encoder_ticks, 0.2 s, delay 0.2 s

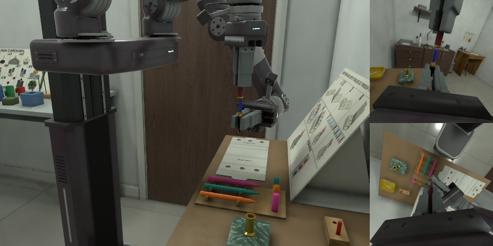R joints -12 14 32 99 0 34 -28, 417 -115 1070, 1 1 -100, -64 77 0, 11. L joints -12 68 63 17 -91 -91 -148, 416 -113 974, -23 -97 0, -97 23 1, 11. Torso joints 837. Camera 560 -763 1170, -38 88 -29, 92 40 0
1916,2212,2414,3176,2053,2431,1725,11,1914,2824,2766,2246,1010,1017,360,11,837

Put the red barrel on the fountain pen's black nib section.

1912,2247,2428,3159,2053,2400,1729,0,1914,2824,2766,2246,1010,1017,360,0,837
